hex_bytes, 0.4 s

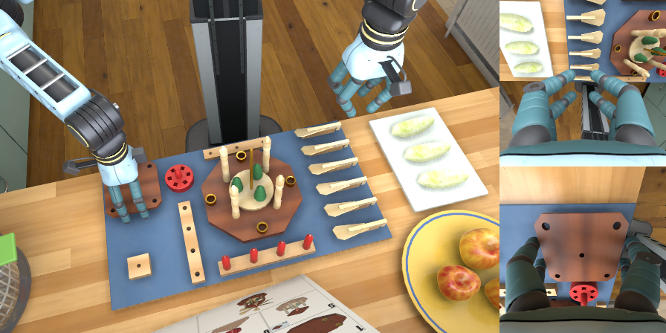R -247 709 370, 0 100 0, -25 0 97, 112, tips 18 -67 130, 19 67 130, -19 67 130, -19 -66 130. L 182 508 431, 0 100 0, -97 0 -25, 20, tips 19 18 131, 19 -18 131, -19 -17 131, -19 18 131. Base. Camera 738, 0 86 51, 100 0 0

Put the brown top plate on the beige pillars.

80080080080080080024480083F81180078482580078482480087381C800800800800800800D15800800800800800800800800800800800800800800800
